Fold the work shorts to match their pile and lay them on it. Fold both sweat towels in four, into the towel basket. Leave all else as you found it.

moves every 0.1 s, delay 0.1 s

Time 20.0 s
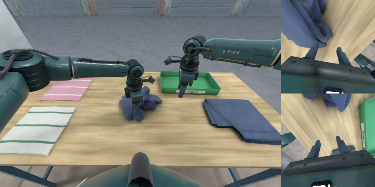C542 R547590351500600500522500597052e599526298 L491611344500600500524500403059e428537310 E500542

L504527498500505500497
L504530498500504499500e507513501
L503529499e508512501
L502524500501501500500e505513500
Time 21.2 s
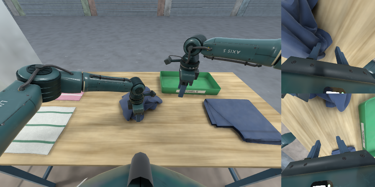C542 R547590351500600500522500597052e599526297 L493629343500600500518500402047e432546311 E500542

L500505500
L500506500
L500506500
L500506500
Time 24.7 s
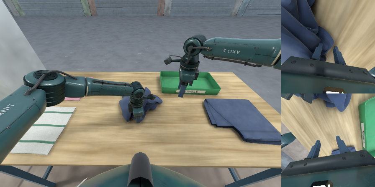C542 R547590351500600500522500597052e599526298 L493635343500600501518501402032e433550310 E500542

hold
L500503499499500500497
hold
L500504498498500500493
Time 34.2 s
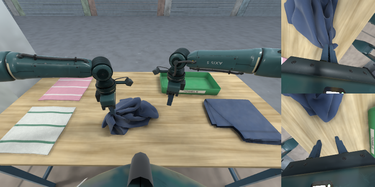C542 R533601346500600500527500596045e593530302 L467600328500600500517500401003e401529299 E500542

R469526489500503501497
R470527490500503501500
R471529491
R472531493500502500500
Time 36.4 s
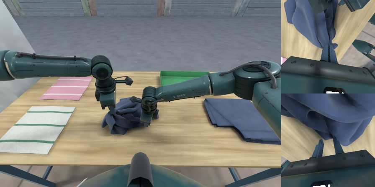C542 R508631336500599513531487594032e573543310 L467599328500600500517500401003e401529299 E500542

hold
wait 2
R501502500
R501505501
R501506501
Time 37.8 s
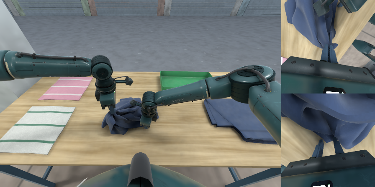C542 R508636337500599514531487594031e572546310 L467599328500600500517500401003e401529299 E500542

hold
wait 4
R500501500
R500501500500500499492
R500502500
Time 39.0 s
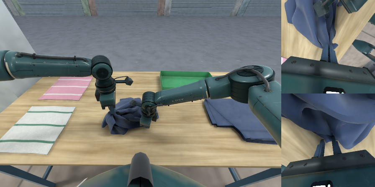C542 R508636336500599514531487594024e572546310 L467599328500600500517500401003e401529299 E500542

hold
hold
R500501501500500500494
R500502501
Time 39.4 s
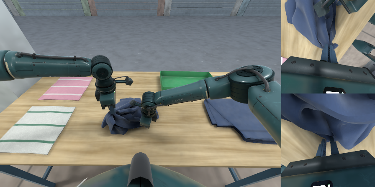C542 R508636336501599514531487594015e571546310 L467599328500600500517500401003e401529299 E500542

hold
hold
R500502500500500500495
hold
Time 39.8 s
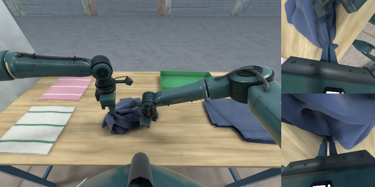C542 R508636337501599514531487594005e571547310 L467599328500600500517500401003e401529299 E500542

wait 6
R500501500
hold
R500502500
hold
hold
hold
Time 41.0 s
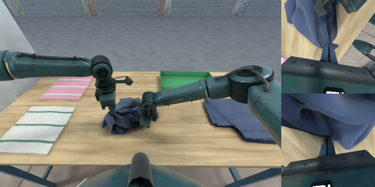C542 R508636337501599514531487594002e571547310 L467599328500600500517500401003e401529299 E500542

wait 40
R503498498 L502501500
R506494497499498500500 L504503500
R509488496497497501500 L506506500
R512483495496497501500 L508508500
R515484494496496500500 L510510501
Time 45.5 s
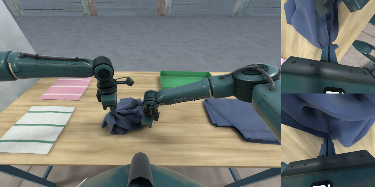C542 R510633335500599512529488595002e574545309 L469601328500600500517500401003e402529299 E500542

R517488494496495499500 L511511501
R520492493496495499500 L512513501
R522494493497495500500 L513515502
R523496494496494500500 L515515502
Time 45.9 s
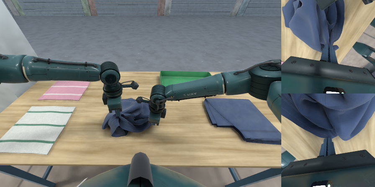C542 R517628333500600507522494597002e582541307 L473605328500600500517500401003e406532302 E500542

R523497494496494500500 L515516501
R523497494496494499500 L514517501
R523497494497495499500 L513518502
R521499496498495499500 L513519502
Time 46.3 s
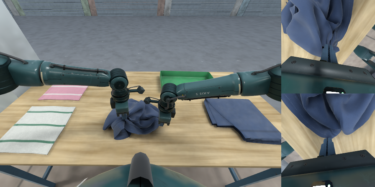C542 R527626330499600501514499599002e590540304 L479612329500600500517500401003e412536305 E500542

R520500496499495500500 L513519501e516509506
R519500497500496500500 L513520501e515508505
R519499497500496500500 L513520502
R519500497500495500500 L513521502
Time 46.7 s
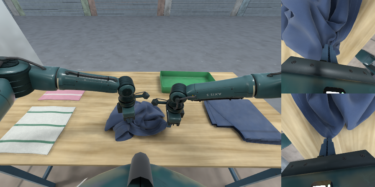C542 R536626329499600500507500600002e597539300 L485621330500600500517500401003e418540308 E500542

R519500497500496500500e514495490 L513519502
R515501497500497500500 L510516501
R511500498500497500500 L507511501
L504506500
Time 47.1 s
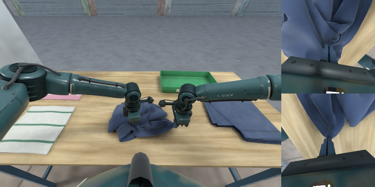C542 R543626327499600500501500600002e603537296 L490628331500600500517500401003e424545309 E500542

R502500500
hold
hold
L499500500500500500506
L499499501500500500518
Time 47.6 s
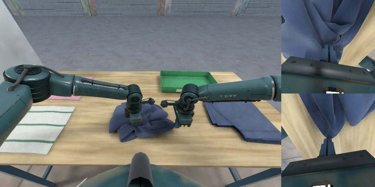C542 R545626327499600500500500600002e604537295 L491630331500600500517500401003e425546309 E500542

L500497501
L500494500500500500518
L499489499
L498483499500500500508
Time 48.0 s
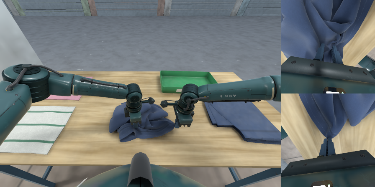C542 R545626327499600500500500600002e604537295 L491628331500600500517500401029e425545309 E500542

L496478498
L493476496e490484498
L489476495500502500500e486483496
L485479495500504500500e484486495
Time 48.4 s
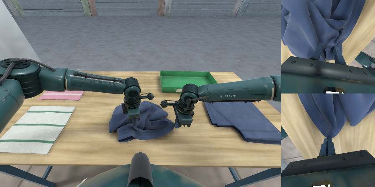C542 R545626327499600500500500600002e604538295 L489620330500600500517500401037e421541309 E500542

L480482494500506500500e480489493
L477484494500507500503e477489491
L475485492500507500500
L475486493500507500500
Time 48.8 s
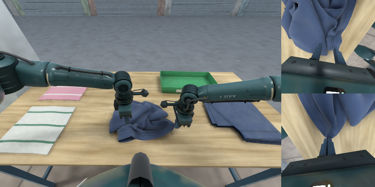C542 R545626327499600500500500600002e604538295 L481612327500600500509500400038e413535306 E500542

L480488494500506500500
L486492496499504500500
L493496498
L497499500
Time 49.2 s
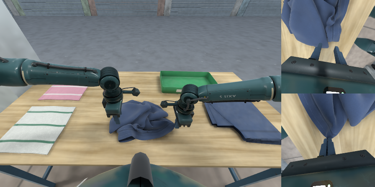C542 R545626327499600500500500600002e604538295 L473607325501600500501500400040e404532301 E500542

hold
hold
L500506496502499500500
L501512491503498500500
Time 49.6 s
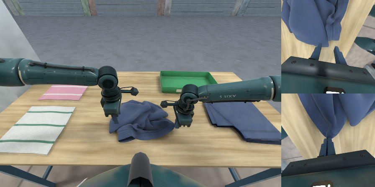C542 R545626327499600500500500600002e604538295 L472607325501600500501500400040e403532301 E500542

L502520486505497500500
L502525484506496500497
L502527483507495500500e502510502
L501528484506495500500e505511503
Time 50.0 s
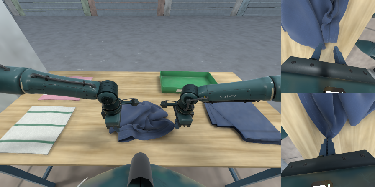C542 R545626327499600500500500600002e604538295 L472616319500600508506508400037e403536301 E500542

L501529487505497500500
L501530490503498500500
L501524495
L500519498
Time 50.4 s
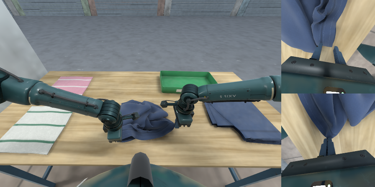C542 R545626327499600500500500600002e604538295 L473628314499599514510514402037e405541302 E500542

L500510499
L500503500
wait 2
L500501500
L500503500
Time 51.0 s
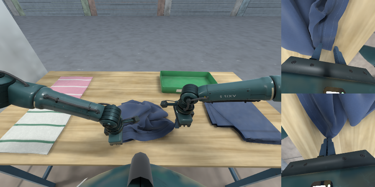C542 R545626327499600500500500600002e604538295 L473631313499599514510514402037e406545303 E500542

L500505501
L500506501
L500505500
L500505500
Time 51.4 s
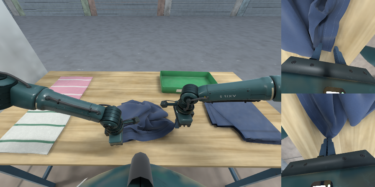C542 R545626327499600500500500600002e604538295 L473633314499599514510514402037e406546303 E500542

L500505501
L500506501
L500506500
L500505500
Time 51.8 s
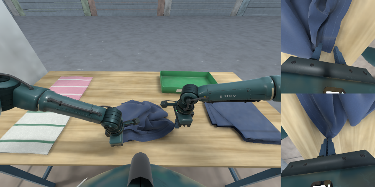C542 R545626327499600500500500600002e604538295 L473635314499599514510514402037e407547303 E500542

L500500500
hold
hold
hold
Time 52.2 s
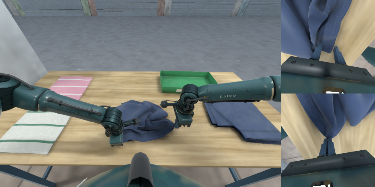C542 R545626327499600500500500600002e604538295 L473635314499599514510514402037e407547303 E500542

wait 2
L500500500500500500497
L500501500
hold
L500501500
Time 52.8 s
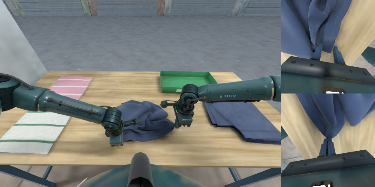C542 R545626327499600500500500600002e604538295 L473635314499599514510514402034e407547303 E500542

L500502500500500500493
hold
hold
hold
L500501501500500500490
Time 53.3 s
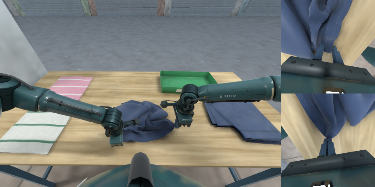C542 R545626327499600500500500600002e604538295 L473636314499599514510514401027e407548303 E500542

hold
hold
hold
L500501500501500500491
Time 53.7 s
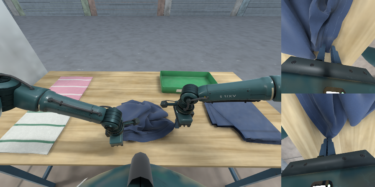C542 R545626327499600500500500600002e604538295 L473636314499599514510514401018e407548303 E500542

hold
L499502500500500500500
L499502501
L499502501500500500495
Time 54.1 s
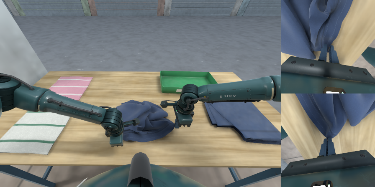C542 R545626327499600500500500600002e604538295 L473636314499599515510515402009e407548303 E500542

L499502501500500500495
L499502500
hold
hold
L499502500499500500490
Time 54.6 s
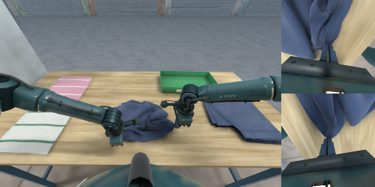C542 R545626327499600500500500600002e604538295 L473635314500599515510515402005e407547303 E500542

hold
hold
hold
R499496500501500500500 L496497501
R498492500502500500500 L493490503499501501500
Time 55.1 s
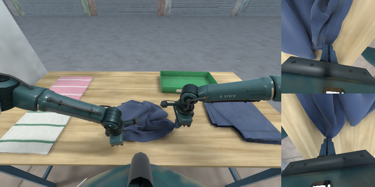C542 R545626327499600500500500600002e604538295 L473635314500599515510514402003e406547303 E500542

R496486499503500500500 L490481506499502501500
R496483499504500499500 L489472509500503500500
R496480500505500499500 L489468510500503500500
R495478501505500500500 L489468511501503501500
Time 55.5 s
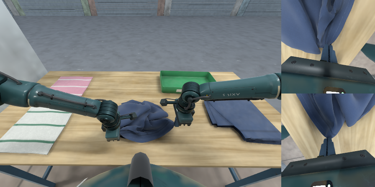C542 R543621327500600504500496600002e605535294 L470627316500599514507514401002e402542301 E500542

R495475503506500500500 L491468511502502501500
R495473504506500500500 L491467511504501501500e491478492
R495471505506500500500 L492467511506501500500
R495469506506500500500 L493467512506501501500
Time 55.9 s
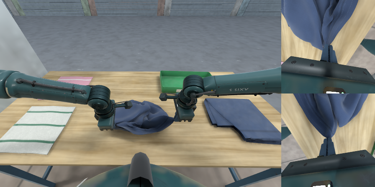C542 R541610328500599513500487599002e606530293 L466613321500599517504517401002e397534297 E500542

R496469506506500499500e501482496 L494467511506501501500
R495469507507500500500e499482496 L494467511506500501500
R495469506507500500500 L493467511505500500500
R495468506507500500500 L493467512505501500500
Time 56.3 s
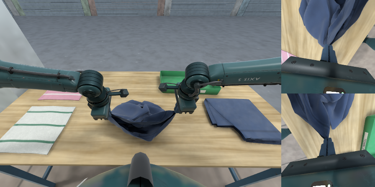C542 R539597331500597522500478597002e606524291 L463599326499597525503525403002e394526293 E500542

R495468507507500500500 L493466512506501500500
R495469507506500500500 L494467511506500501500
R495469507506500500500 L494467511506500501500e495485491
R496469507507500499500 L494467512506501500500e495486490
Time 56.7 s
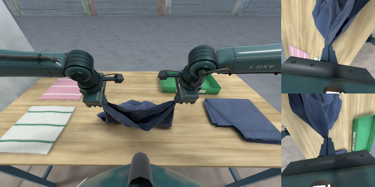C542 R537583333500595532500468595002e606518289 L460585331499594533502533406002e391521289 E500542

R496468507507500499500 L493466512506501500500e495488490
R496468507507500500500 L494466511506500500500e497490492
R497467509507500500500 L496465512507500500500e498489493
R499467509507500500500 L497467511507500501500e499489494
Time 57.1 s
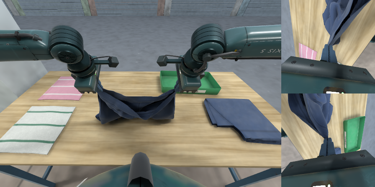C542 R535570336500591541500459591002e605512288 L457571335500591541501541409002e389516285 E500542

R499466511508500500500 L498466511508500501500e500489494
R500466512509500500500 L499465511508500500500e501489494
R501466511509500500500 L500465511508500500500e501489495
R501464511508500500500 L500465512509500500500e502489496
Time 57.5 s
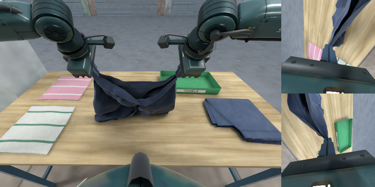C542 R535556341500586551500449586002e604507285 L456557340499586550501550414002e389511282 E500542

R501465511508500500500 L499465512509500500500e502490496
R500465512508500500500 L499465511509500500500e502491495
R500465512508500500500 L499466511508500500500e503491496
R501465511509500500500 L500465511508500500500e503491497
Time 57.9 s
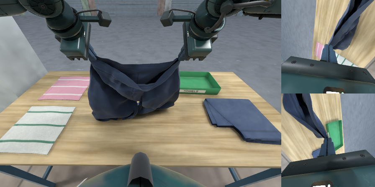C542 R535541345500580561500439580002e604503283 L456542345499580561501561420002e389507281 E500542

R501465511509500500500 L500464511509500500500e504490497
R501465511508500500500 L499464511509500500500e504490497
R500464511508500500500 L499465511509500500500e504491497
R500466510508500500500 L499466511508500500500e505491498
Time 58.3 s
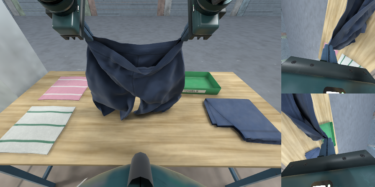C542 R535526350500572569500431572002e602499281 L456527350499572570501570428002e391503279 E500542

R501472509507500500500 L500472509507500500500
R501480506506500500500 L500479506505500500500
R500489504 L500489503503500501500
hold
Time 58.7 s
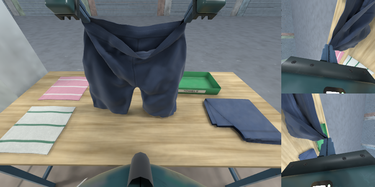C542 R536515354500565576500424565002e601497280 L456516354499565576501576435002e392500279 E500542

hold
hold
hold
hold
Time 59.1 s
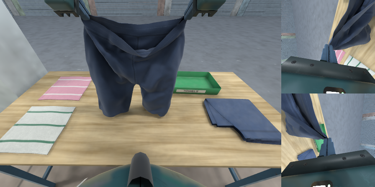C542 R536514354500564577500423564002e601497280 L456515354499564576500576436002e393500279 E500542

hold
hold
hold
hold
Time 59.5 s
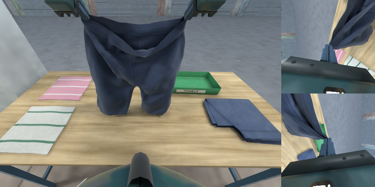C542 R536514354500564577500423564002e601497280 L456515354499564576500576436002e393500279 E500542

hold
hold
hold
hold
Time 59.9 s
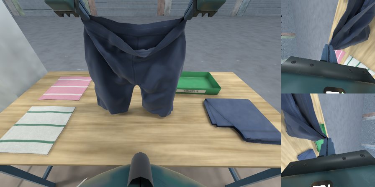C542 R536514354500564577500423564002e601497280 L456515354499565576500576435002e393500279 E500542

hold
hold
hold
hold
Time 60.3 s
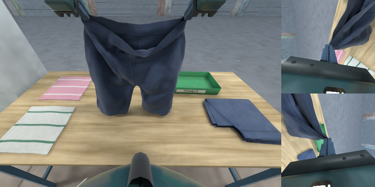C542 R536514354500564577500423564002e601497280 L456515354499565576500576435002e393500279 E500542

hold
hold
hold
hold
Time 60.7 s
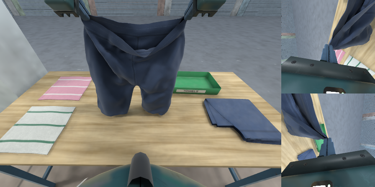C542 R536514354500564577500423564002e601497280 L456515354499565576500576435002e393500279 E500542

hold
hold
hold
hold
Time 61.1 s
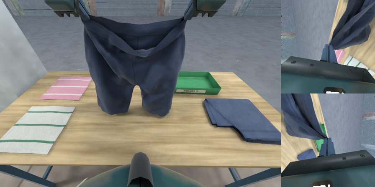C542 R536514354500564577500423564002e601497280 L456515354499565576500576435002e393500279 E500542

hold
hold
hold
hold
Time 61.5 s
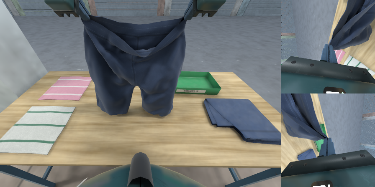C542 R536514354500564577500423564002e601497280 L456515354499565576500576435002e393500279 E500542

hold
hold
hold
hold
